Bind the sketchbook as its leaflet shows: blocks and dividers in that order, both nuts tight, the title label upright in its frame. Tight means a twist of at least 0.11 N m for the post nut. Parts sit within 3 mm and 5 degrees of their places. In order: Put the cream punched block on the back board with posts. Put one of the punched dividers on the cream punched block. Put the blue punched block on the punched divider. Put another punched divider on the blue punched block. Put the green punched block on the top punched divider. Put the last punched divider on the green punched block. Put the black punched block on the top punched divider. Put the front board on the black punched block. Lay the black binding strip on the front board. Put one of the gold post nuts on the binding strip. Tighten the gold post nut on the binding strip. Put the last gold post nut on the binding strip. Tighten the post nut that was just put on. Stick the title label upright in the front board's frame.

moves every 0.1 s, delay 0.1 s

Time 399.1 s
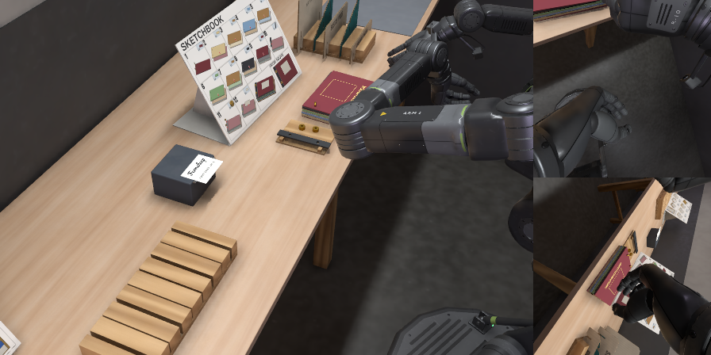C541 R592726620455569557436520425024t515527624i521567626m504567625r488567622l473569609e703689600 L626718570592538504536418456019t515470625i521436626m504437626r488436622l473434609e543688493

R517501488475508485500e493483507
R516497487478507486500e494484506
R515493487480506487500e494485505
R514492488482506488500e495487504
R512490489484505490500e496489503
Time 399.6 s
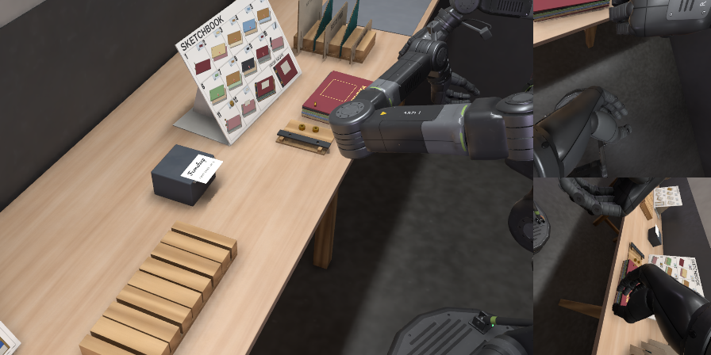C541 R602726613482595526430506429024t515527624i521567626m504567625r488567622l473569609e700680603 L626718570592538504536418456019t515470625i521436626m504437626r488436622l473434609e543688493

R511490490486504491500e497490503
R509489492488504492500e496490503
R508490492490503493500e498492502
R506491493492502495500e499494501
R505493495494501496500e498496501
